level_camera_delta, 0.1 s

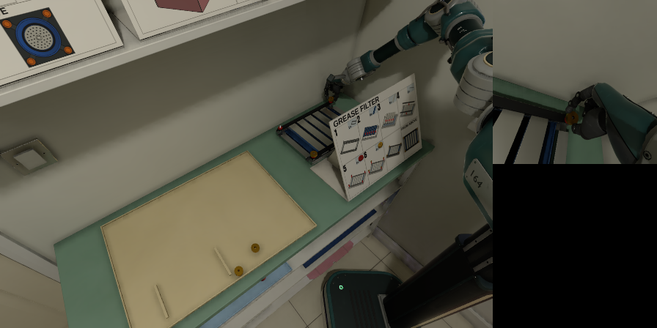R 341 738 1012, 0 100 1, -31 -1 95, 3, tips 1 33 124, 28 57 125, 7 44 69, -10 41 62, -22 41 56. Base. Camera 1649, -5 76 65, 100 7 0

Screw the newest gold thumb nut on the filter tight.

R499500501500500500497t509508499i497493498m500500499r500500500l500500499 B500500500
